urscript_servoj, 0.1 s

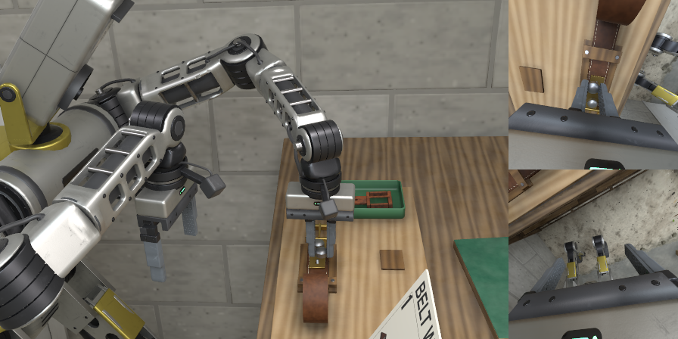R joints 112 39 -81 117 -64 102 -98, 330 -117 162, 0 0 -100, 0 -100 0, 110. L joints 112 17 -114 76 -64 79 151, 510 76 58, 0 0 -100, -99 -15 0, 20. Torso joints 255. Camera 740 -880 764, -30 82 -48, 95 31 -6
servoj([1.9582, 0.6740, -1.4161, 2.0418, -1.1121, 1.7729, -1.7024]) # right
rq_move(0) # right
servoj([1.9612, 0.2922, -1.9947, 1.3274, -1.1252, 1.3837, 2.6325]) # left
rq_move(208) # left
set_torso([0.255])

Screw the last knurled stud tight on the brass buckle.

servoj([1.9726, 0.3040, -2.0059, 1.3683, -1.1226, 1.3668, 2.7414]) # left
rq_move(254) # left
